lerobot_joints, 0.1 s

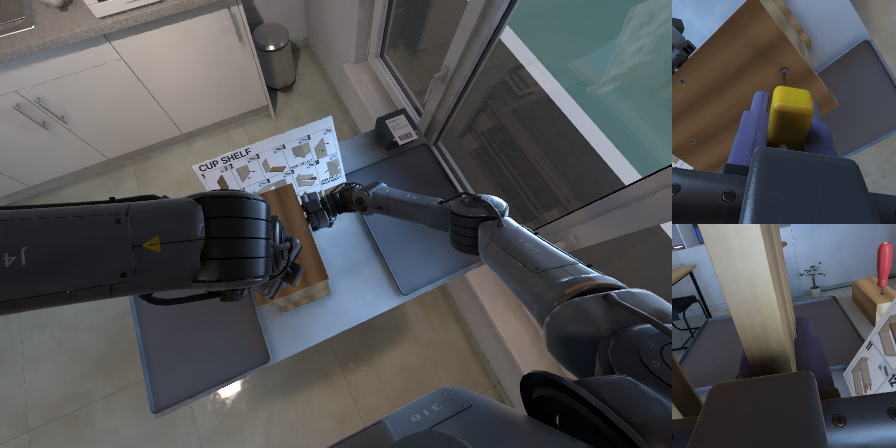R joints 42 20 -84 46 -7 62 37, 506 11 220, 3 100 1, 100 -3 0, 20. L joints 120 11 -117 126 -57 12 60, 329 32 427, 0 0 -100, -63 78 0, 26. Torso joints 658. Base. Camera 209 -21 963, 30 -13 -94, -40 -92 0
{"right_j1.pos": 42.2, "right_j2.pos": 19.6, "right_j3.pos": -84.4, "right_j4.pos": 46.3, "right_j5.pos": -7.5, "right_j6.pos": 62.3, "right_j7.pos": 37.4, "right_grip.pos": 22, "left_j1.pos": 119.5, "left_j2.pos": 10.9, "left_j3.pos": -116.6, "left_j4.pos": 125.7, "left_j5.pos": -57.0, "left_j6.pos": 12.2, "left_j7.pos": 60.3, "left_grip.pos": 27, "t1.pos": 658.2, "forward.pos": 0.0, "left.pos": 0.0, "turn_left.pos": 0.0}

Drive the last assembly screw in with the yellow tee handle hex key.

{"right_j1.pos": 42.4, "right_j2.pos": 19.7, "right_j3.pos": -84.7, "right_j4.pos": 46.4, "right_j5.pos": -7.7, "right_j6.pos": 62.3, "right_j7.pos": 37.4, "right_grip.pos": 0, "left_j1.pos": 117.2, "left_j2.pos": 11.9, "left_j3.pos": -114.5, "left_j4.pos": 125.5, "left_j5.pos": -60.0, "left_j6.pos": 11.5, "left_j7.pos": 85.8, "left_grip.pos": 0, "t1.pos": 658.5, "forward.pos": 0.0, "left.pos": 0.0, "turn_left.pos": 0.0}
